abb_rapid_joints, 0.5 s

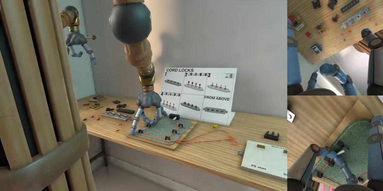R joints 12 0 -28 70 0 -70 127, 488 -127 17, 0 0 -100, -36 -93 0, 0, tips 0 -7 163, 134 -1 168, -1 9 164, -134 -1 167. L joints 8 9 4 106 -1 -115 78, 578 342 344, 0 0 -100, 0 -100 0, 195, tips 0 110 179, 144 0 159, 0 -110 179, 26 0 114. Torso joints 726. Base. Camera -325 -431 419, 89 36 -27, 36 -93 -8
T_ROB_R: MoveAbsJ [11.7,0.4,-27.7,70.3,0.2,-70.5,127.2], vmax, fine, tool0;
T_ROB_R: g_MoveTo 0.0;
T_ROB_R: Set_thumb [0.0,-7.4,163.3];
T_ROB_R: Set_index [133.8,-1.4,167.6];
T_ROB_R: Set_middle [-1.0,8.7,163.9];
T_ROB_R: Set_ring [-133.6,-0.6,166.8];
T_ROB_L: MoveAbsJ [8.1,9.3,3.8,106.0,-0.6,-115.3,77.9], vmax, fine, tool0;
T_ROB_L: g_MoveTo 195.4;
T_ROB_L: Set_thumb [0.0,110.0,178.8];
T_ROB_L: Set_index [144.4,0.0,159.1];
T_ROB_L: Set_middle [0.0,-109.9,178.8];
T_ROB_L: Set_ring [26.0,0.0,113.9];
Set_torso [725.7];
Set_base [0.0,0.0,0.0];

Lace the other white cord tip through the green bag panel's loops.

T_ROB_R: MoveAbsJ [11.5,0.8,-27.8,69.8,0.4,-70.4,127.6], vmax, fine, tool0;
T_ROB_R: g_MoveTo 0.6;
T_ROB_R: Set_thumb [0.0,-5.0,161.5];
T_ROB_R: Set_index [138.8,-0.2,163.5];
T_ROB_R: Set_middle [0.1,4.4,161.0];
T_ROB_R: Set_ring [-132.9,0.1,167.3];
T_ROB_L: Set_thumb [0.0,109.8,178.8];
T_ROB_L: Set_index [146.4,0.0,157.6];
T_ROB_L: Set_ring [26.1,0.0,113.6];
Set_base [-0.1,0.2,0.0];
